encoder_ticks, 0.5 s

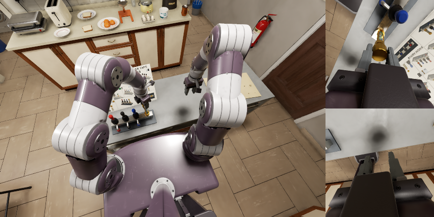R joints 20 16 31 102 1 31 -21, 394 -308 1076, 0 1 -100, 1 -100 -1, 40. L joints -30 30 24 96 0 30 146, 400 -10 1040, 0 0 -100, 90 43 0, 34. Torso joints 856. Base. Camera 4 -19 1713, 45 -12 -89, -27 -96 0
2274,2228,2406,3204,2054,2403,1813,40,1703,2390,2321,3141,2046,2391,3707,34,856,0,0,2048

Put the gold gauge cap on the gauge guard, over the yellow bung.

2274,2228,2406,3204,2054,2403,1813,40,1702,2404,2329,3135,2045,2375,3708,29,856,0,0,2048
